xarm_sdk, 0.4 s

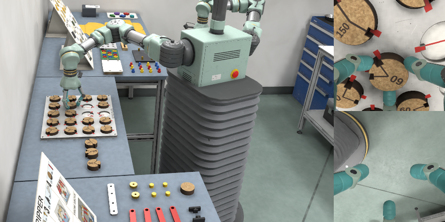R 432 -237 179, 0 0 -100, 27 -96 0, 59, tips 0 -38 147, 33 19 147, -33 19 146. L 341 560 29, 0 0 -100, -36 -93 0, 45, tips 0 29 146, 27 -16 146, -27 -16 146. Base. Camera -1297 1137 932, 73 -50 -47, -53 -84 8
right.set_servo_cartesian([431.5, -237.2, 179.1, -179.9, -0.1, 15.7])
right.set_gripper_position(354)
right.move_thumb(0.0, -37.5, 146.8)
right.move_index(32.6, 19.2, 146.5)
right.move_middle(-32.5, 18.7, 146.4)
left.set_servo_cartesian([341.2, 559.7, 28.6, -179.9, 0.0, -21.0])
left.set_gripper_position(267)
left.move_thumb(0.0, 28.8, 145.9)
left.move_index(26.6, -15.6, 146.3)
left.move_middle(-27.1, -15.5, 146.3)
base.move(0.0, 0.0, 0.0)

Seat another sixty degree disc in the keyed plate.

right.set_servo_cartesian([431.8, -237.1, 179.0, -180.0, -0.1, 15.7])
right.set_gripper_position(355)
right.move_thumb(0.0, -37.5, 146.9)
right.move_index(31.9, 18.6, 146.5)
right.move_middle(-31.8, 18.5, 146.4)
left.set_servo_cartesian([342.8, 559.9, 30.2, -179.9, 0.0, -21.1])
left.set_gripper_position(185)
left.move_thumb(0.0, 27.8, 145.4)
left.move_index(25.0, -14.6, 145.7)
left.move_middle(-25.7, -14.5, 145.8)
